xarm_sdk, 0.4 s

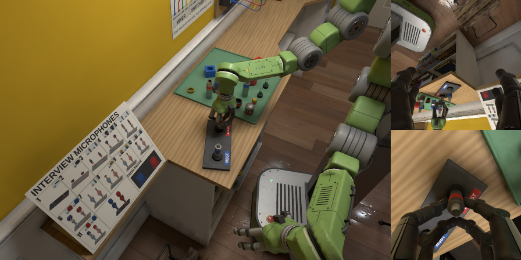R 475 35 79, 0 0 -100, -77 -63 0, 18, tips 18 -17 146, 18 17 146, -18 5 145, -18 -4 145. L 304 503 181, 26 -43 -87, 85 52 0, 126, tips 18 74 147, 18 -74 147, -18 -74 147, -18 74 147. Base. Camera 435 830 946, 12 -64 -76, -98 -20 0
right.set_servo_cartesian([474.8, 34.7, 78.6, 180.0, -0.3, -50.6])
right.set_gripper_position(122)
right.move_thumb(17.9, -16.6, 145.6)
right.move_index(18.4, 17.5, 145.7)
right.move_middle(-18.4, 5.4, 145.1)
right.move_ring(-18.4, -4.3, 145.5)
left.set_servo_cartesian([303.6, 502.8, 181.2, 179.9, 30.1, 121.6])
left.set_gripper_position(850)
left.move_thumb(18.4, 74.0, 146.6)
left.move_index(18.4, -74.1, 146.5)
left.move_middle(-18.4, -74.1, 146.5)
left.move_ring(-18.4, 74.1, 146.5)
base.move(0.0, 0.0, 0.0)

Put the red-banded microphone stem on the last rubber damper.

right.set_servo_cartesian([479.9, 37.5, 77.0, 180.0, -0.1, -69.1])
right.set_gripper_position(25)
right.move_thumb(18.3, 4.1, 135.6)
right.move_index(18.4, -12.9, 130.1)
right.move_middle(-18.4, -22.8, 126.9)
right.move_ring(-18.4, 24.8, 126.3)
left.set_servo_cartesian([303.8, 502.8, 181.2, 179.8, 30.0, 121.6])
base.move(0.1, 0.1, 0.0)
